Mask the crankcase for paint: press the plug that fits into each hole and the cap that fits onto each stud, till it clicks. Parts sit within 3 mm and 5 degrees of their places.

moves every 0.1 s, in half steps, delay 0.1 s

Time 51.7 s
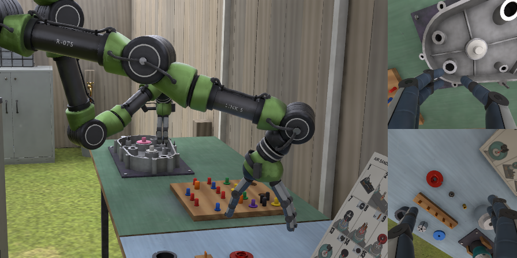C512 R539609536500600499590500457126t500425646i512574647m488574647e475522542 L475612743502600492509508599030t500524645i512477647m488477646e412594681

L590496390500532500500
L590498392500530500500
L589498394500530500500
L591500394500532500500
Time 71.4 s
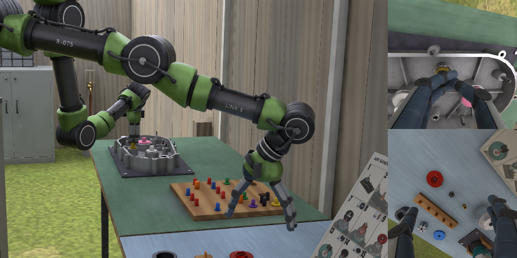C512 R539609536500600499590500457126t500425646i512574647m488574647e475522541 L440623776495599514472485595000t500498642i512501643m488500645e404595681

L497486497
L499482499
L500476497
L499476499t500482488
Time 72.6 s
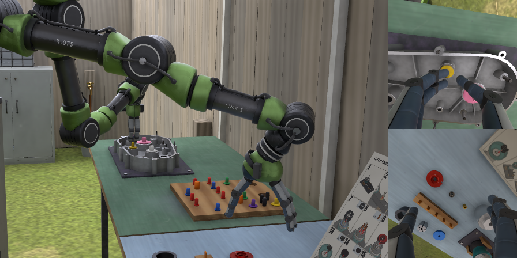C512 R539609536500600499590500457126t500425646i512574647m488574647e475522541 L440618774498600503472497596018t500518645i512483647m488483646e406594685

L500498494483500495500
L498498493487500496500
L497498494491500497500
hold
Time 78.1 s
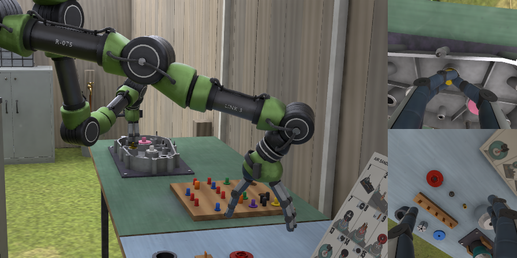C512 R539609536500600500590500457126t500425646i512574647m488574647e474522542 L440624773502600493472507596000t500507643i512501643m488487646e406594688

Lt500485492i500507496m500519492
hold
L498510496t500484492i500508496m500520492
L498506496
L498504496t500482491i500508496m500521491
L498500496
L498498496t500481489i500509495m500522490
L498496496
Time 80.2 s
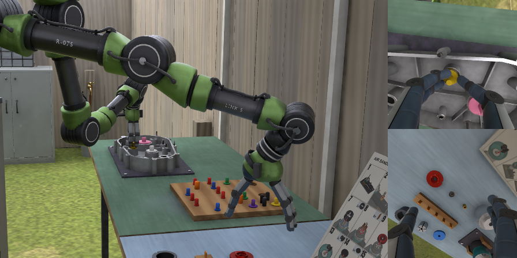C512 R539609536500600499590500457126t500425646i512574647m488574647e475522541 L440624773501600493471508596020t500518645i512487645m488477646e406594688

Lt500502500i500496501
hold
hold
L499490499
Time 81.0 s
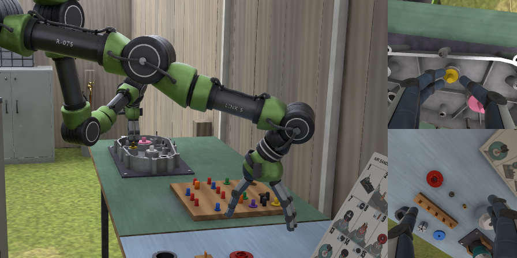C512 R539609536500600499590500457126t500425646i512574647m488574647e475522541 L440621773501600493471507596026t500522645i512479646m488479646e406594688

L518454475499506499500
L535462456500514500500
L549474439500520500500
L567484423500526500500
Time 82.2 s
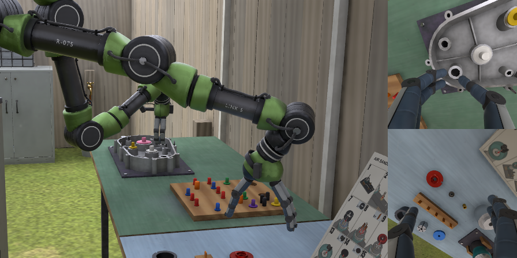C512 R539609536500600499590500457126t500425646i512574647m488574647e475522542 L472612739498600493511507599021t500519645i512482646m488481646e410595679

L590494404499532499500t500491497i500507498m500507498
L587494401499532499500t500504503i500498502m500499502
L587496401499534499500t500498500i500502500m500502500
L587496401499534499500t500505503i500496502m500497502
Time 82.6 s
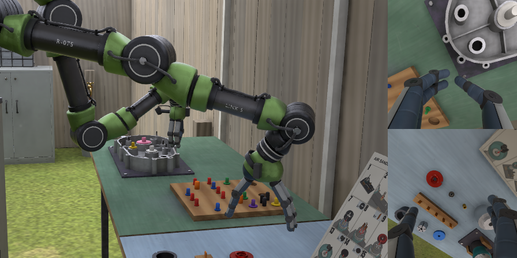C512 R539609536500600499590500457126t500425646i512574647m488574647e475522542 L487612723497600493529508596011t500514644i512486645m488485645e415594676

L590494404499534499500t500503501
L590496404499532499500
L589496402499532499500t500502500
L587498401499532499500
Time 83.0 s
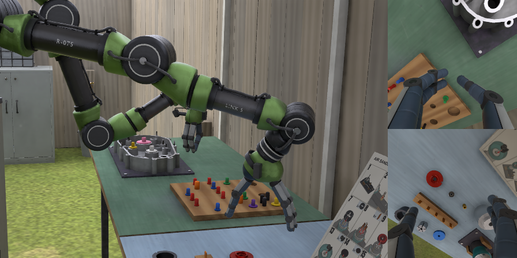C512 R539609536500600499590500457126t500425646i512574647m488574647e475522542 L502611708495600494546508588017t500517645i512483647m488483647e421593674

L586496400499534499500
L587496401500534500500
L588498404500534500500
L588500404499532499500
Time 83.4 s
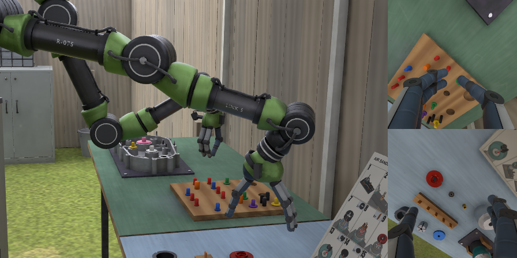C512 R539609536500600499590500457126t500425646i512574647m488574647e475522542 L517611692494600495562508578018t500518645i512483647m488483647e430590671

L589500402499532499500
L589502400499532499500
L587504398499534499500
L587504395499534499500
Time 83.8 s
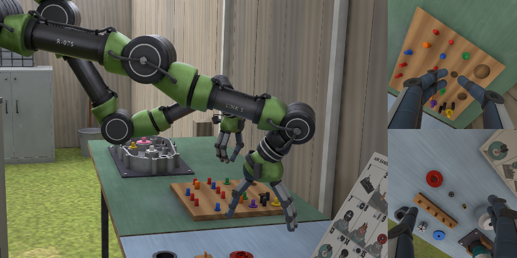C512 R539609536500600499590500457126t500425646i512574647m488574647e475522541 L532612676492600496575509565018t500518645i512483647m488483647e440585667

L587504395500534497500
L587504398500532497500
L585506401500532497500
L588510404499532499500
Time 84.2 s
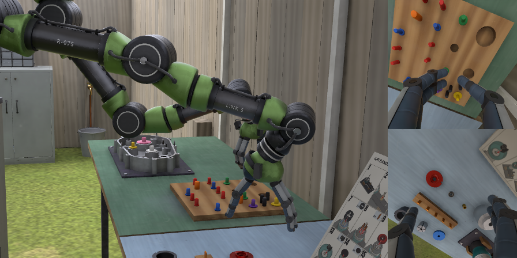C512 R539609536500600499590500457126t500425646i512574647m488574647e475522541 L547613659492600497586509550018t500518645i512483647m488483647e451578661

L586518405499532499500
L579526415499528499500
L564536431499524499500
L544542453500518497500
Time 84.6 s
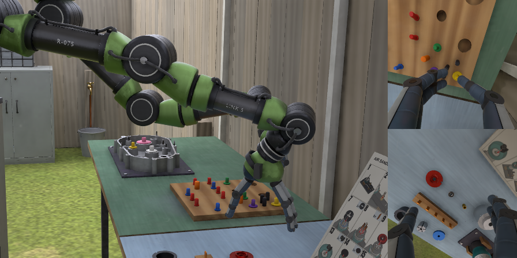C512 R539609536500600499590500457126t500425646i512574647m488574647e475522541 L561616644491600498593509534018t500518645i512483647m488483647e463567655

L525546474500512497500
L511542488
L504534496
L501522501
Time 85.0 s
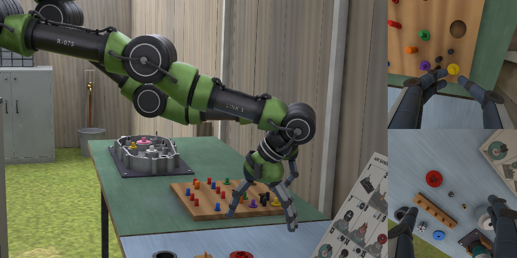C512 R539609536500600500590500457126t500425646i512574647m488574647e475521541 L566624639491600499596509528018t500518645i512483647m488483647e468560651

L499516501499500499500
hold
hold
hold
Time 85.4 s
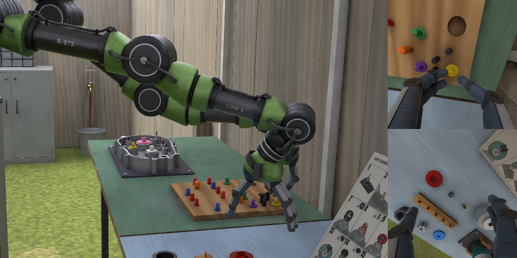C512 R539609536500600500590500457126t500425646i512574647m488574647e475521541 L566626639492600499596508528018t500518645i512483647m488483647e469559651

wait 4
L496496504
hold
hold
hold
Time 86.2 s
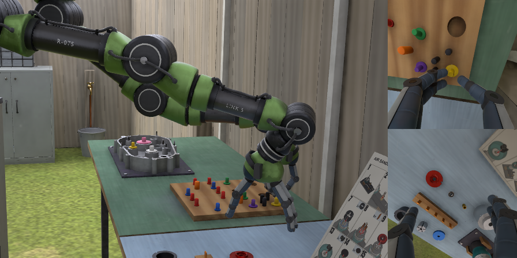C512 R539609536500600500590500457126t500425646i512574647m488574647e475521541 L566626639492600499596508528018t500518645i512483647m488483647e469560652

hold
L496500502
L496504504
L496510504
L497514503
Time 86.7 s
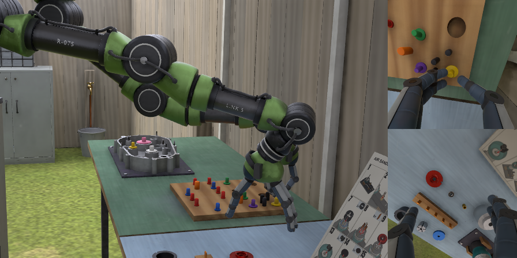C512 R539609536500600500590500457126t500425646i512574647m488574647e475521541 L566627640492600498596508528018t500518645i512483647m488483647e469560652

L497518503
L497520503
L494518503
L494514503
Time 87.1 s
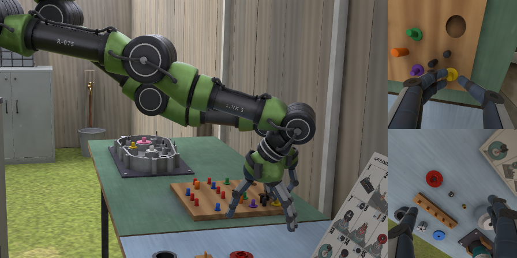C512 R539609536500600500590500457126t500425646i512574647m488574647e475521541 L566630640492600498596509528018t500518645i512483647m488483647e469559652

hold
hold
L499498501
hold
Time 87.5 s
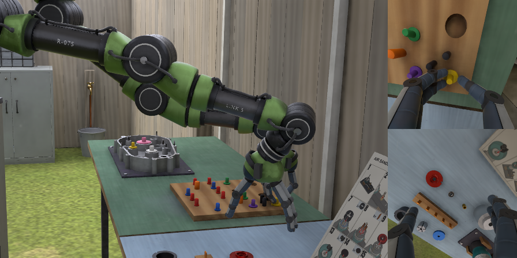C512 R539609536500600500590500457126t500425646i512574647m488574647e475521541 L566632640492600498596508528018t500518645i512483647m488483647e469559652

hold
L496498502
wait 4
L496498499
hold
L496496496
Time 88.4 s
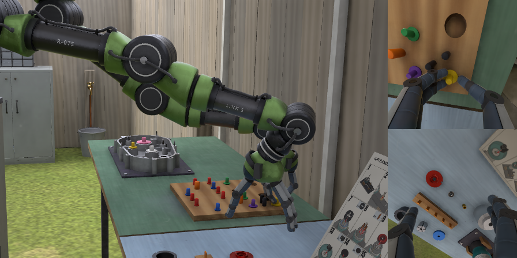C512 R539609536500600500590500457126t500425646i512574647m488574647e475521541 L566632640492600498596508528018t500518645i512483647m488483647e470558652

hold
hold
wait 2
L496498502t500495500i500505500m500505500
hold
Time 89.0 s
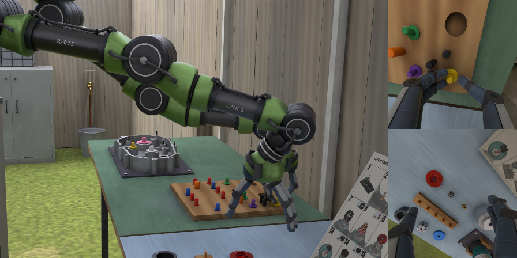C512 R539609536500600500590500457126t500425646i512574647m488574647e475521541 L566632640492600499596508528018t500518645i512483647m488483647e470558652

Li500506500m500505500
Lt500495500i500506500m500505500
Lt500495500i500506500m500505500
Lt500495500i500506500m500506500
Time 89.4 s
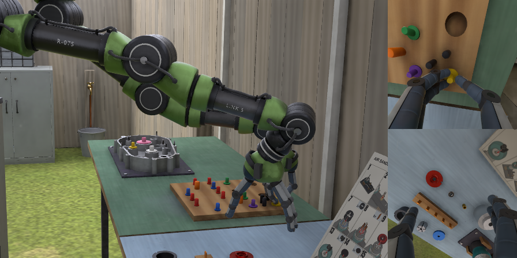C512 R539609536500600500590500457126t500425646i512574647m488574647e475521541 L566632640492600498596508528008t500513645i512489647m488488647e470558652

Lt500499500i500502499m500502499
Lt500497498i500503498m500504498
Lt500494497i500505497m500506497
Lt500491496i500506497m500507497
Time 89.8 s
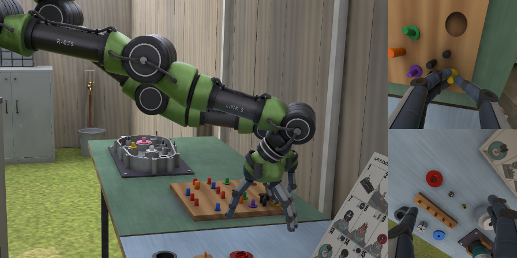C512 R539609536500600500590500457126t500425646i512574647m488574647e475522541 L566632640492600498596508528004t500511646i512491647m488490647e470558652

hold
Lm500508497
Li500505498
Lt500493497
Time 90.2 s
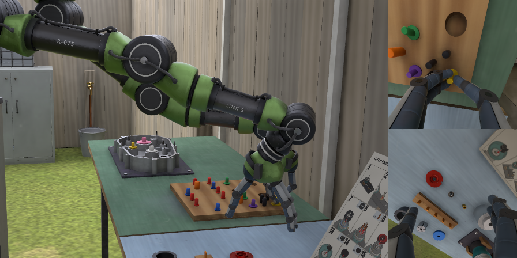C512 R539609536500600500590500457126t500425646i512574647m488574647e475521541 L566632640492600498596508528001t500509645i512493646m488490647e470558652

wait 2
L496490502
L497482500
L497472500
L497464500
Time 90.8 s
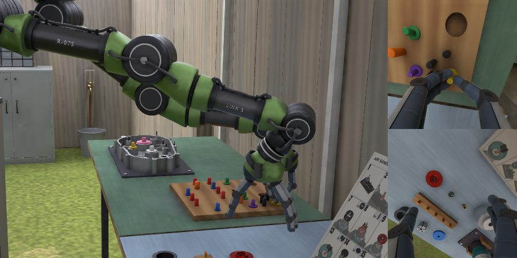C512 R539609536500600500590500457126t500425646i512574647m488574647e475521541 L566631640492600498596508528001t500509645i512493646m488490647e469559652

L496452502
L493440504500498500500
L481428518500494500500
L464422535500490500500
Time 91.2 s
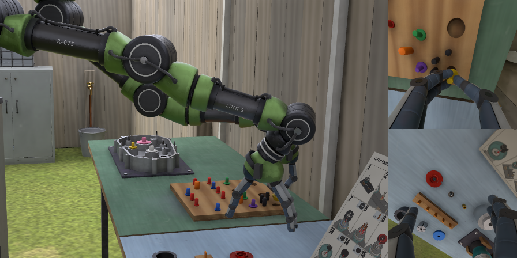C512 R539609536500600500590500457126t500425646i512574647m488574647e475521541 L566624640492600498596508528001t500509645i512493646m488490647e468560652

L442428558500484500500
L425442577500478500500
L411460595500474500500
L407474602500472500500
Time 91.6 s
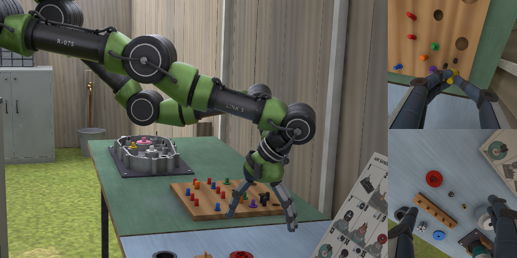C512 R539609536500600500590500457126t500425646i512574647m488574647e475521541 L559613647493600498593507535001t500509645i512493646m488490647e461569655

L404482605501472501500
L406488603501472501500
L407490602501472501500
L407494602499470501500
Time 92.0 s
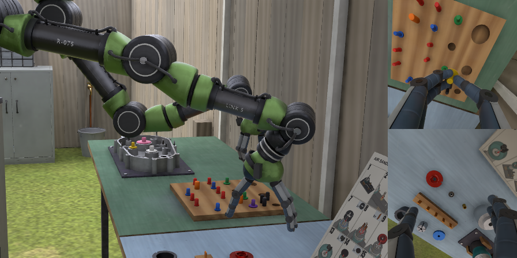C512 R539609536500600500590500457126t500425646i512574647m488574647e475522541 L544609663494600497587507549001t500509645i512493646m488490647e450579662

L406496606499470501500
L402500611500470500500
L400498612501472501500i500504499m500508496
L400498606501472501500
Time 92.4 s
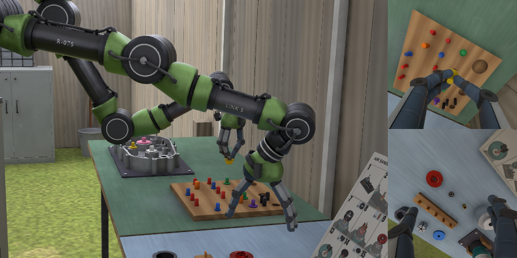C512 R539609536500600500590500457126t500425646i512574647m488574647e475522541 L529609680495600495577507563001t500509645i512493646m488490647e439586668

L404498605501472501500
L407500602500470500500
L408500603500470500500
L407500605500470500500t500494498i500503499m500507498
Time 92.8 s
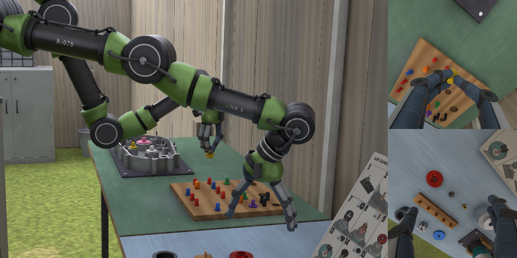C512 R539609536500600500590500457126t500425646i512574647m488574647e475522541 L514609698496600495566507574001t500509645i512493646m488490646e428591673

L406500603501472501500t500493497m500508497
L404500602503472500500t500494498m500507498
L405500598503472500500t500494497m500508497
L407500596503472500500t500493497i500504499
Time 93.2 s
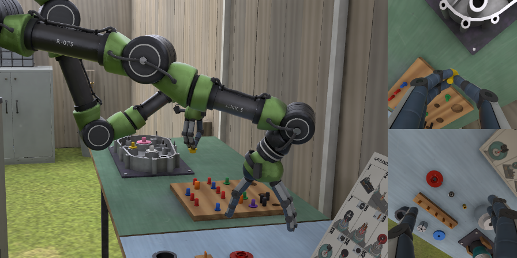C512 R539609536500600500590500457126t500425646i512574647m488574647e475522541 L499609715497600494553507584001t500509645i512493647m488490647e420593676

L408500595500472500500
L408506595500472500500i500504498
L416510589500474500500t500496498i500502499m500506497
L426516582501476501500t500495498i500503499m500507497
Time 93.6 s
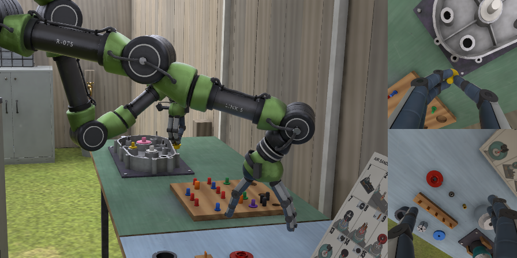C512 R539609536500600500590500457126t500425646i512574647m488574647e475522541 L484609730499600493539506592001t500509645i512493647m488490647e414594678

L444524563501482501500t500494498i500503499m500508497
L458532545501488501500t500494498m500507497
L475534523t500495498i500502499m500506498
L486532509
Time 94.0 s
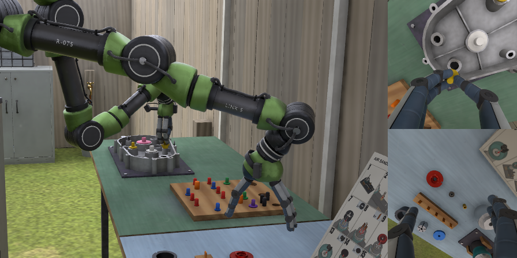C512 R539609536500600499590500457126t500425646i512574647m488574647e475522541 L474613742499600493528507596001t500509645i512493647m488491646e410595679

L494522500501498499500
L499514499
L499506499
hold
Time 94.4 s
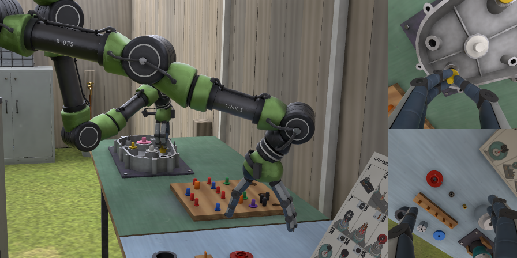C512 R539609536500600499590500457126t500425646i512574647m488574647e475522541 L472617743499600494527506596001t500509645i512492647m488490647e408595678

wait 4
L499498499
L500498497
hold
hold
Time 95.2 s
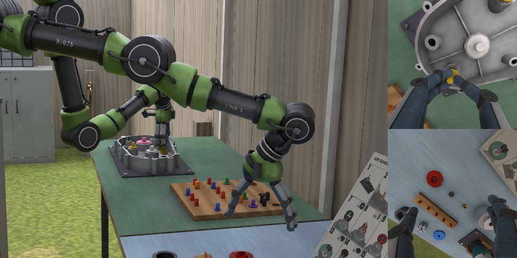C512 R539609536500600499590500457126t500425646i512574647m488574647e475522542 L473618743500600494527506596001t500509645i512492647m488490647e408595678

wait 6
L499500499
L499502499
L500504497
L500506497
L500508497
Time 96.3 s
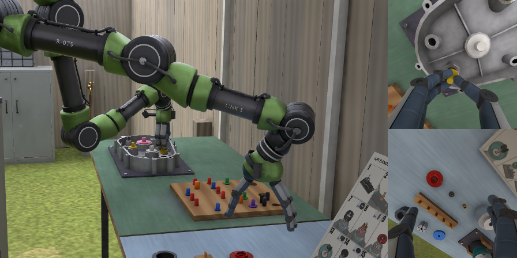C512 R539609536500600499590500457126t500425646i512574647m488574647e475522542 L473618743500600494527506596001t500509645i512492647m488490647e408595677

L499510499
L499512499
L499512501
L499512501
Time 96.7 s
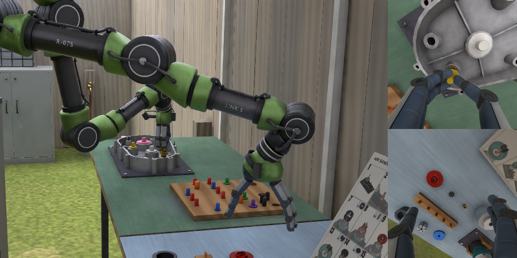C512 R539609536500600499590500457126t500425646i512574647m488574647e475522542 L473620743500600494527506596001t500509645i512492647m488490647e408595677

L499510501
L497508500
hold
L497504500i500503499m500507497
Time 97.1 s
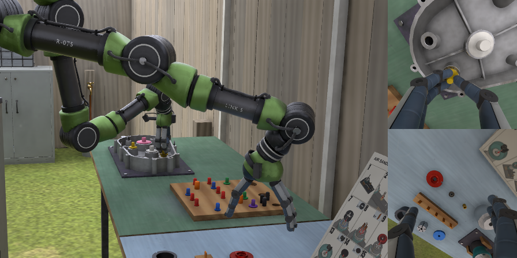C512 R539609536500600499590500457126t500425646i512574647m488574647e475522542 L473622743500600494527506596001t500509645i512492647m488490647e407596677

hold
hold
hold
L499502499
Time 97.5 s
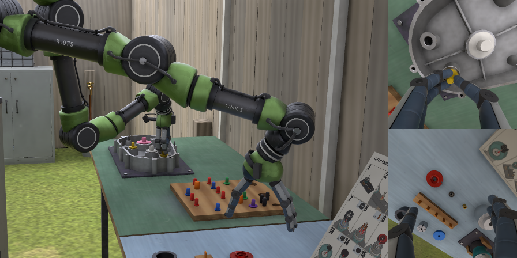C512 R539609536500600499590500457126t500425646i512574647m488574647e475522541 L473622743500600494527506596001t500509645i512492647m488490646e407596677

L497504497
L499506499
L499506499
L499508499
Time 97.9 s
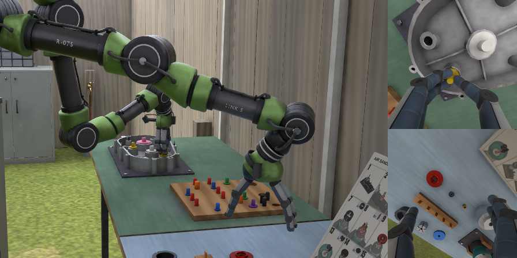C512 R539609536500600499590500457126t500425646i512574647m488574647e475522542 L473623743500600494527506596001t500509645i512492647m488490646e407596676

L497508500
L497512500t500495498m500508497
L497512500t500494498i500504499
L497512500t500493497i500506497m500507497
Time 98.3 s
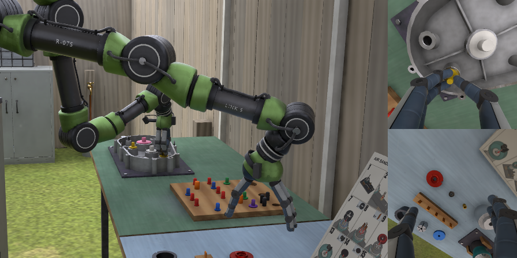C512 R539609536500600500590500457126t500425646i512574647m488574647e475522541 L473624743500600494527506596000t500509644i512492647m488490646e407596676

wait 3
L497508500
L499506499
L499502499
L499500499
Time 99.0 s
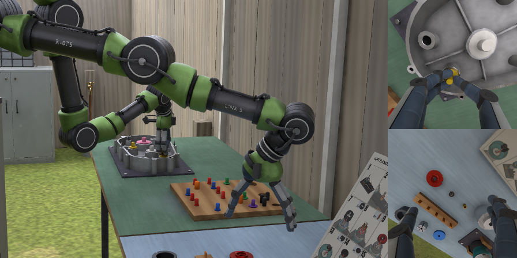C512 R539609536500600500590500457126t500425646i512574647m488574647e475522542 L473624743500600494527505596000t500508644i512493646m488490646e407596676

L497496500
L497494500
hold
hold
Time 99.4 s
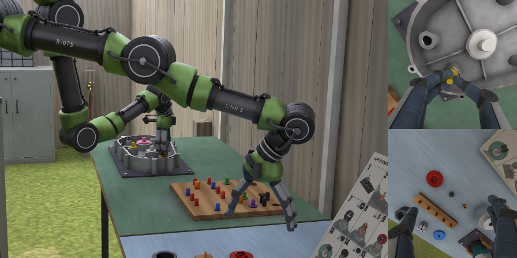C512 R539609536500600499590500457126t500425646i512574647m488574647e475522542 L473624743500600494527506596000t500508644i512493646m488490646e407596676

hold
Lt500496498i500504498m500506498
Lt500502500i500498500m500500499
Lt500509501i500491500m500493500
Lt500511501i500489500m500491500
Lt500510501i500489500m500491500
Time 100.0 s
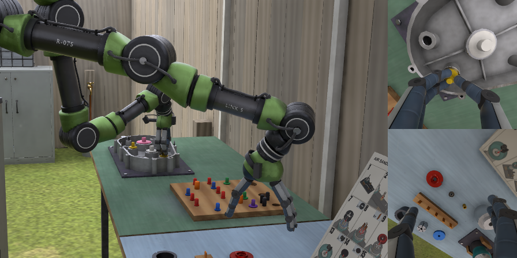C512 R539609536500600499590500457126t500425646i512574647m488574647e475522541 L473623743500600494527506596008t500513645i512489646m488487646e407596676

Lt500505501i500493501
Li500497500m500498500
hold
Li500501500m500501500
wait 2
L497492500
L496484499
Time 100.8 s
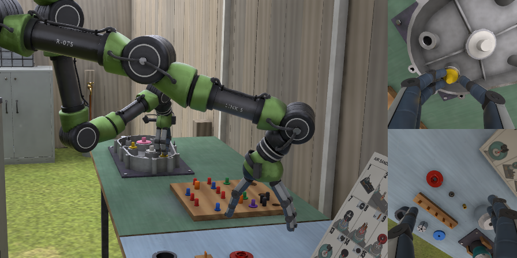C512 R539609536500600499590500457126t500425646i512574647m488574647e475522542 L473623743500600494527506596022t500520646i512481646m488481646e407596676

L497474500
L499464499
L507456493500502500500
L518452484500504500500
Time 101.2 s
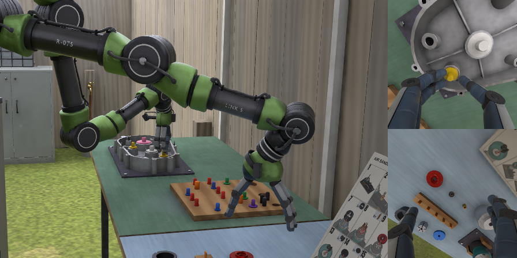C512 R539609536500600499590500457126t500425646i512574647m488574647e475522542 L473620743500600494527506596022t500520646i512481646m488481646e408595677

L536460465499508501500
L554468446499512501500
L573480428499516501500
L585488418499520501500t500502499i500498500m500498500
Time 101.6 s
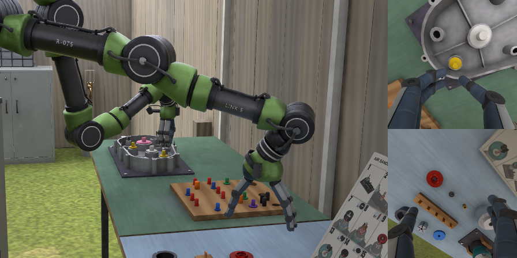C512 R539609536500600499590500457126t500425646i512574647m488574647e475522541 L478613739499600494530506595022t500520646i512481646m488481646e411595679

L593494412499522501500
L598496411500522500500t500502500
L599498409500520500500
L599498409500520500500
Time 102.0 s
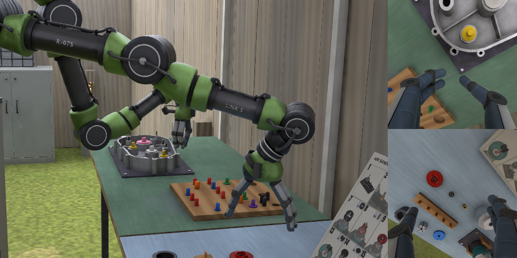C512 R539609536500600499590500457126t500425646i512574647m488574647e475522542 L493612725497600494541507591025t500522645i512480646m488479646e418593678

L596496409499520501500
L598494411497522500500
L596498409497522500500
L596508409499522499500
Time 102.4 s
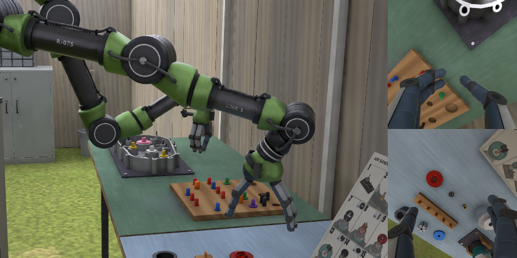C512 R539609536500600499590500457126t500425646i512574647m488574647e475522542 L509612711495600494551507586026t500522646i512479646m488479646e427591676

L595524408500520500500
L589540414500518500500
L567560434499514499500
L541574456499510499500
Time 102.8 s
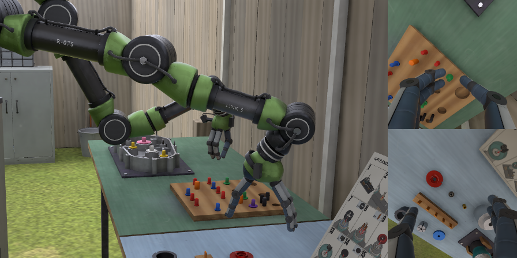C512 R539609536500600499590500457126t500425646i512574647m488574647e475522541 L525615696494600495561508579026t500522646i512479646m488479646e437587673

L518574478
L505564491
L499550499
L496538502
